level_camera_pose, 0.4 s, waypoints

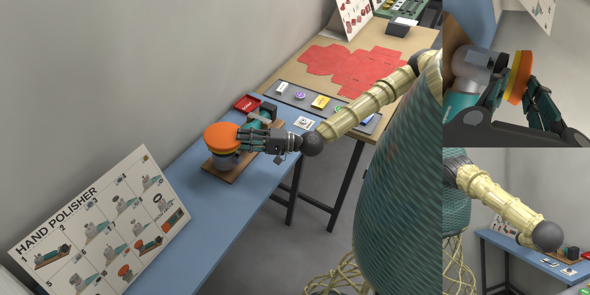R 40 778 816, -99 0 14, 0 -100 0, 35. Base. Camera 929, -3 71 71, 100 4 0
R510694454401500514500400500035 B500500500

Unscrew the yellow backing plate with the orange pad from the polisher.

R510694458400500496500400500000
